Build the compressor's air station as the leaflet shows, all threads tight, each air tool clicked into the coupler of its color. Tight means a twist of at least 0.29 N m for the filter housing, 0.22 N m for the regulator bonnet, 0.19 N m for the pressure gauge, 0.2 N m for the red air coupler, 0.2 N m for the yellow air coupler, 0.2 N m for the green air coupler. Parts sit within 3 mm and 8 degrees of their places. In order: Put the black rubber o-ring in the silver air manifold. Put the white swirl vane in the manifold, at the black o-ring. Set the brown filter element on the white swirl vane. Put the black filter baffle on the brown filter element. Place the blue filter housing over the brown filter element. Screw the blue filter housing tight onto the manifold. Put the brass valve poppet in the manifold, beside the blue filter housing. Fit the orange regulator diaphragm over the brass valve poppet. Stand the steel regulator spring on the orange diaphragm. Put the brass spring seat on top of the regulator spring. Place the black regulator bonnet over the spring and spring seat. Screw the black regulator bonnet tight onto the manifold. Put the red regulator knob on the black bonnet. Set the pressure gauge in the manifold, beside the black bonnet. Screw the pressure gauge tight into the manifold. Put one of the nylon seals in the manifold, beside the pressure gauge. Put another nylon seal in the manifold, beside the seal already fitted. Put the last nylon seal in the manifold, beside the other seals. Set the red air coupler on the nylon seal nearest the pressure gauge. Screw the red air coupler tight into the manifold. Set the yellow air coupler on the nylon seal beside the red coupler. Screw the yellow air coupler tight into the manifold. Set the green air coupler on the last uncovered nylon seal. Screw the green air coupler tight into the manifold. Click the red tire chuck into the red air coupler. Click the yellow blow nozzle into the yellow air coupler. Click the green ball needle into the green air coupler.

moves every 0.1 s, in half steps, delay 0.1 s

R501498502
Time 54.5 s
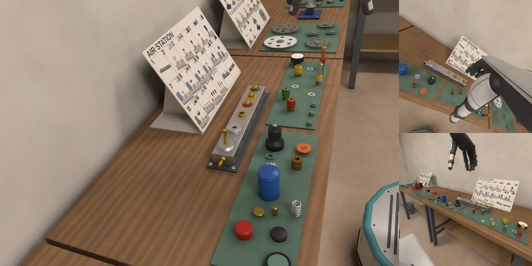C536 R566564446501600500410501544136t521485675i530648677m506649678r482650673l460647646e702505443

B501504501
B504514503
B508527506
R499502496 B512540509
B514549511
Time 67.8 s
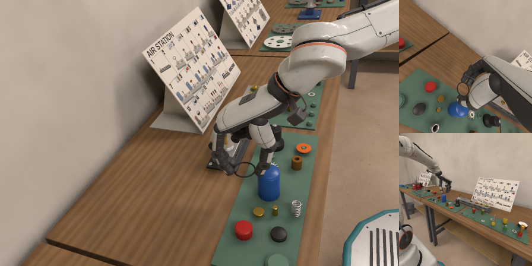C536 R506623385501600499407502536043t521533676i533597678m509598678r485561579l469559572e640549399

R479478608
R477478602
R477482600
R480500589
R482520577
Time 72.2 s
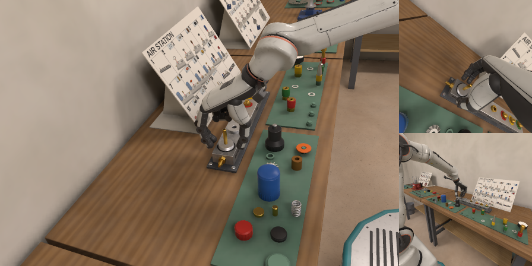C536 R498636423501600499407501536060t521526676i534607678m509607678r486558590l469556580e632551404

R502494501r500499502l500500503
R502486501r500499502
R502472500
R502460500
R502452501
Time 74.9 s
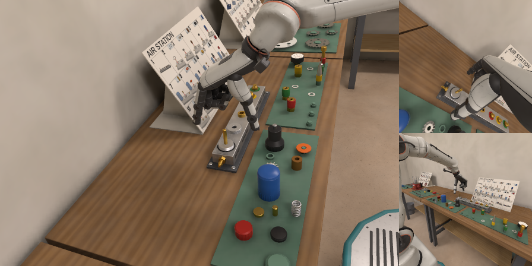C536 R499620422501600500406501533088t521493677i522642678m509562606r486557594l469556584e635550404

R535502481500470500500t500509500i500489500
R538502480500466500500t500511500i500488500
R538502480498464500500t500511500i500488500
R540504480498464499500t500509500i500488500
R540504480498466499500t501509500i500488497
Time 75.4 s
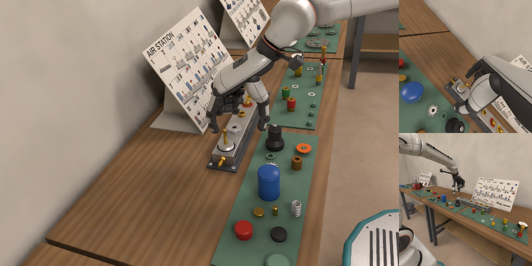C536 R508621417501600501400500504060t521511677i522623678m509562606r486557594l469556584e644549403

R540504480498466499500t500509495i499488490
R542502477498464499500t500509490i501488481
R540502478500464498500t501509483i502490483
R538506480498466499500t500505488i501497491
R535516481498468499500t501503491i501498497
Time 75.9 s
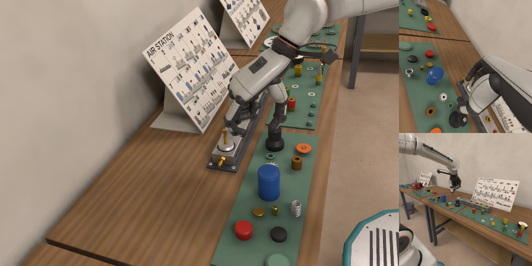C536 R519622411500600501404501471033t522527666i523602660m509562606r486557594l469556584e650548402

R529542485498476499500t501506495i500497499
R522566489500482498500t501503496i500499499
R513574495500490498500t501502497
R506570499t500500498
R502554501
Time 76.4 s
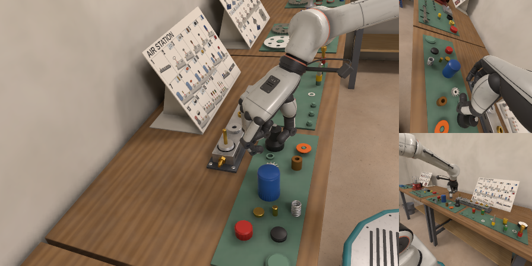C536 R525635407501600501412501452026t523533656i523600656m509562605r486557594l469556584e650548402

R500536502
R502518501
hold
hold
hold
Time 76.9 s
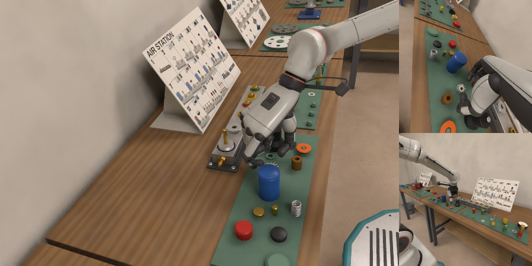C536 R526644407501600501412501452026t523533655i523600656m509562605r486557594l469556584e648548403

R498510500
R499520502
R499524502
R500518502
R502510500
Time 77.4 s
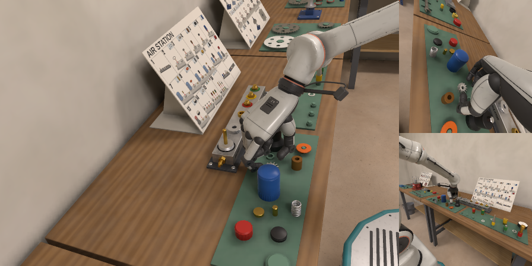C536 R525648407501600501412501452026t523533655i523600656m509562605r486557594l469556584e646549403

hold
hold
Rt501504500i501497500
Rt501507500i501495500
Ri501495500
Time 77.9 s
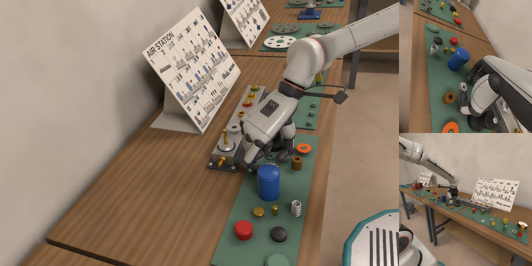C536 R525649407501600501412501452024t524535655i524598656m509562605r486557594l469556584e646549404

Ri500495500
Ri500495500
Rt500501500i500495500
Rt500502500i500495500
Rt500503500i500495500
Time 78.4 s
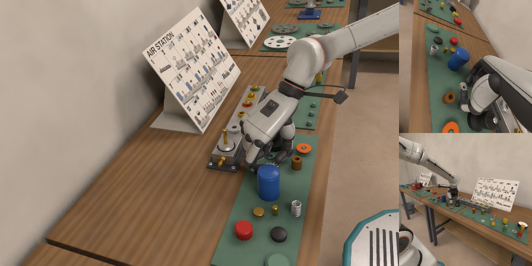C536 R525649407501600501412501452014t524541655i524590657m509561605r486557594l469556584e646549404

Rt500499500i500499500
Rt501502498i501496498m500500498r500500498l501500499
Rt501505497i501495497m500500495r500500496l501501496
Rt500504498i500497498r500500496
Rt500506498i501495498m500500495r500500496l501501496
Rt500506498i501494498m500500496r500500496l500501497
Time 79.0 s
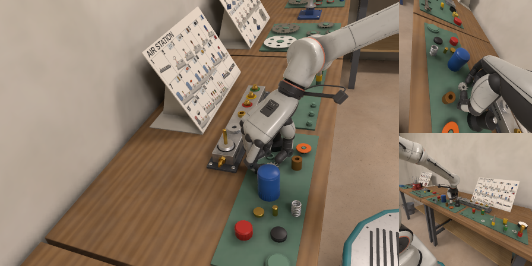C536 R525649407501600501412501452014t525540654i525589656m509561601r486557590l470557581e646549404

Rt500507498i501493498m500500496r500501496l500501497
Rm500500496r500501496l500501497
Rt501508498i502492497m500501496r500501497l500500497
Rt501509497m500501497r500501497l500500497
Rt501510497i501491496m500501497r500501497l500501498
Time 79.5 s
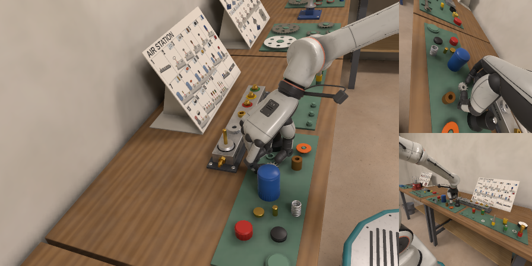C536 R525649407501600501412501452014t524541655i525589657m509562594r486558584l469558576e646549404

hold
Ri501491496m500501497r500502498l501501498
R500496500
R500490500t501510496r499502498l500500499
R500482502
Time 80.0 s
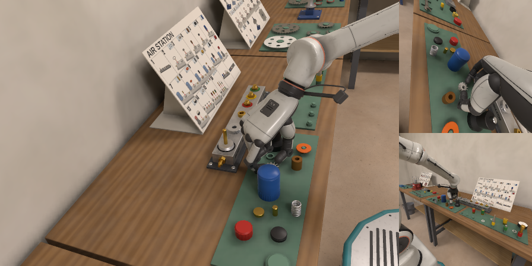C536 R525649407501600501412501452014t524541655i525589657m509564590r486560581l469559573e646549404

R502478501
R502476501
R500478500
R500486500
hold
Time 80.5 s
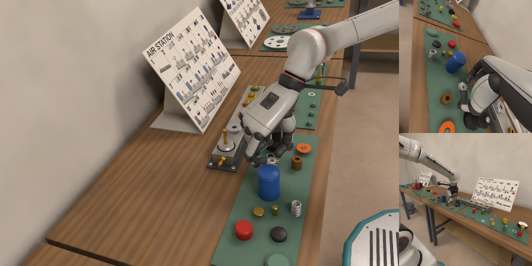C536 R525643407501600501412501452014t524541655i525589657m509564590r485561580l468559572e647548403

hold
R500486502
R499470502498502500500
R490456509498508500500
R481452515500516500500
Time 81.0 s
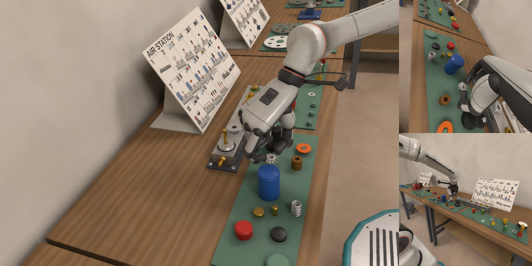C536 R525640407501600500412501453014t524541655i525589657m509564590r485561580l468559572e648548403

R472458519500524500500
R468470520500528500500
R463476525500532500500
R460474528500536500500
R460474528502536501500
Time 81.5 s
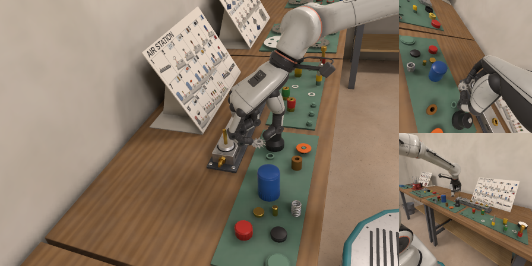C536 R517630412501600499403501474014t524541655i525589657m509564590r485561580l468559572e646549403

R461472526502534501500
R459472524502536501500
R459474526502536501500
R463476525500532502500
R466480523500528502500
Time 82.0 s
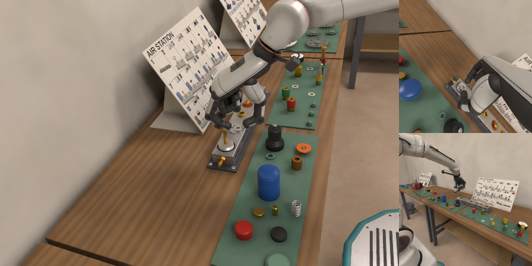C536 R505623420502600499400502508014t524541655i525589657m509564590r485561580l468559572e640549404

R472492519502524501500
R479504515502520501500
R490518509
R497524503502504501500
R502518500
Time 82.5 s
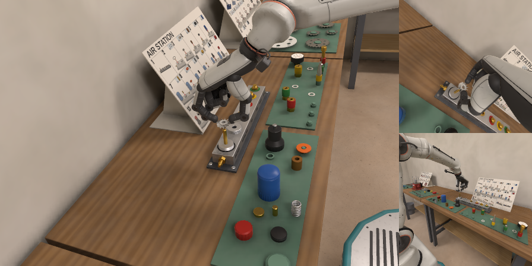C536 R498623425501600499404501527014t524541655i525589657m509564590r485561580l468559572e633550405

hold
hold
hold
R502502501
R502506501
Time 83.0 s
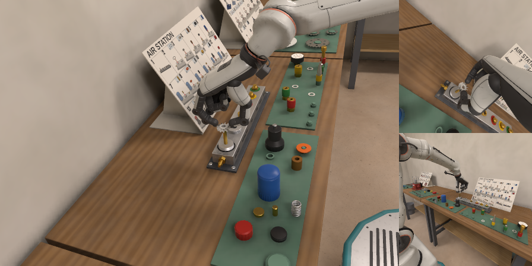C536 R498625424501600500404501528014t524541655i525589657m509564590r485561580l468559572e634550405

R502508501
R502510501
hold
hold
hold
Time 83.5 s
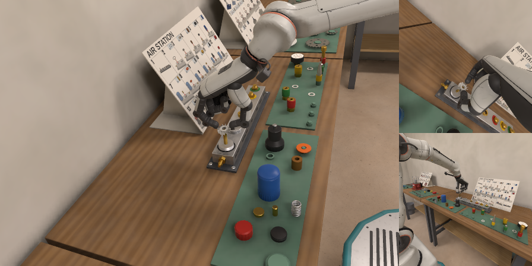C536 R498627425501600500404501528014t524541655i525589657m509564590r485561580l468559572e633550405

hold
R500508502
R502518501
R500526500
R500528500
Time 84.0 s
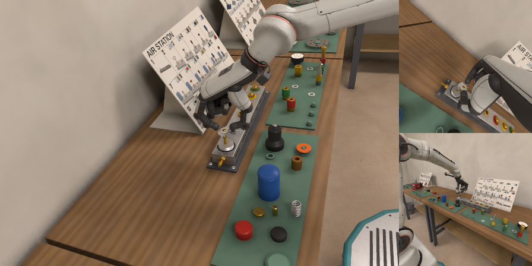C536 R498629425501600500404501528014t524541655i525589657m509564590r485561580l468559572e633550405

R500526500
R502524501
R502520501
R502514500t501508497i501493497
R500506500t500502499i500498499
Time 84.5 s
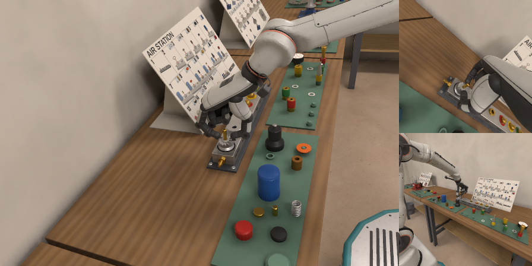C536 R498637425501600500404501528014t524541655i525589657m509564590r485561580l468559572e632551405

Rt500499500i500501500
Rt500498500i500502500
Rt500498500i500503500
Rt499496500i499506500m500499503r500499502l500499502
Rt499495500i499508500m500499508l501497504
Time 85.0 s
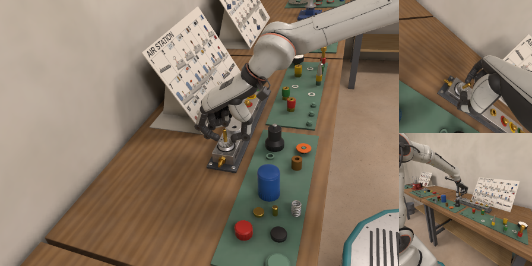C536 R498638425501600500404501528017t524539655i525590657m509564590r485561580l468559572e632551405

Rt500497500m500498510r500497509l501498504
Rm500499510r500499506l501498507
Rm500500507r500499504l501499506
Rm500500505r500500503l501500504
Rr500500503l501500503
